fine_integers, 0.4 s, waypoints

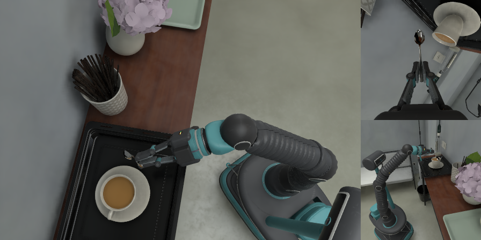R 387 472 1202, 35 88 -32, -85 15 -51, 7. Camera 256 455 1909, 22 -15 -96, -57 -82 0
38660,47161,120169,-14767,12174,4241,736

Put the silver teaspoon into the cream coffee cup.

35607,50635,121378,-13425,13020,6322,0
